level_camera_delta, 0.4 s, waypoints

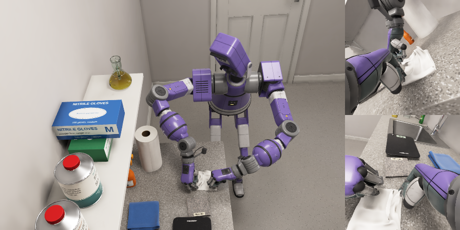R 17 1329 901, 33 94 -5, -41 10 -91, 0, tips 21 44 80, 17 48 124, 6 44 74, -10 41 67. L 90 1329 901, -45 87 -18, 88 47 7, 0, tips 21 -44 81, 17 -47 124, 6 -44 74, -10 -40 66. Camera 1342, -5 68 73, 100 7 0

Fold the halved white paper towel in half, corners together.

R498493496500500500500t500500500i499506502m500500500r500500500 L499501500t501500500i500500500m500500501r500500500
